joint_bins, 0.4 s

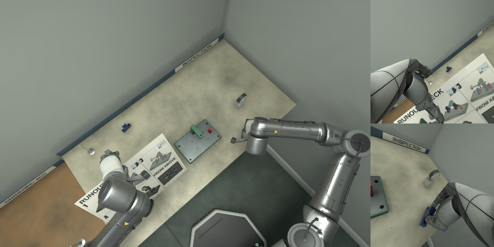R joints 63 87 -56 120 -118 95 -82, 526 -402 88, 0 0 -100, 63 -78 0, 8, tips 16 33 134, 17 66 135, 7 48 68, -11 46 60. L joints 85 48 -42 107 66 -106 66, 669 134 320, 0 0 -100, -100 0 0, 104, tips 9 10 133, 25 -112 135, 7 -113 135, -11 -113 131. Torso joints 631. Base. Camera 439 0 1118, 28 -18 -94, -59 -81 -2

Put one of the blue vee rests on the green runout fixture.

132 121 130 132 128 109 93 0 128 128 128 128 128 128 128 128 128 128 128 128 128 128 128 128 128 128 128 255 128 128 128 128 128 128 128 128 128 128 128 128 128 128 128 128
